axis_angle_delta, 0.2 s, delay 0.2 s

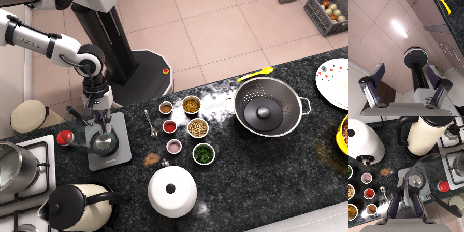R 483 -563 232, 20 -47 -86, -84 -54 10, 7. L 564 246 430, 0 0 -100, 0 -100 0, 96. Camera 829 -641 872, -25 31 -92, 86 50 -7

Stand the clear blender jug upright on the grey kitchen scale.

right position: -1.0 0.0 -3.6; rotation: -0.10 0.70 -0.71 2.3; gripper: 0.0
left position: 0.0 0.1 0.0; rotation: -0.31 -0.95 -0.02 0.1
